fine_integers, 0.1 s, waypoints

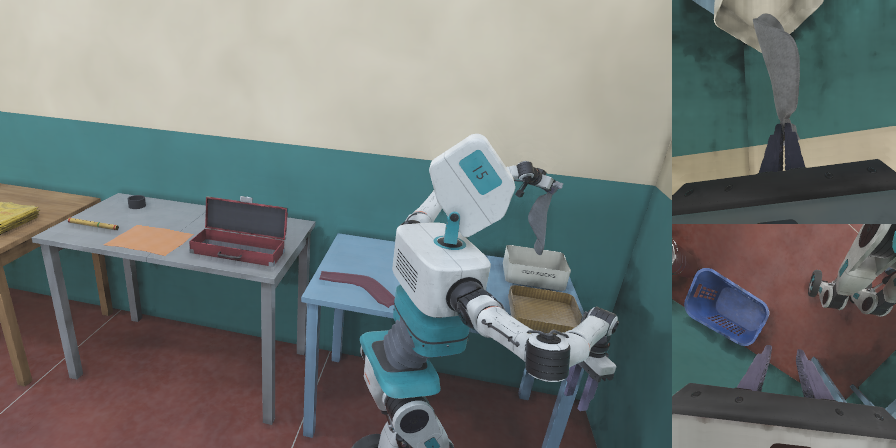R 304 -407 940, 0 0 -100, 0 100 0, 46. L 751 429 1235, 81 35 -47, -39 92 0, 4. Base. Camera -644 -1238 1895, 24 88 -40, 97 -24 5
30384,-40745,93986,-9,31403,1,4553,75150,42880,123548,-4137,20230,2528,423,0,0,0

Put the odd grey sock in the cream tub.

30407,-40771,94021,0,31415,-1,4553,75540,43388,118492,-3879,20803,2235,585,15,10,2
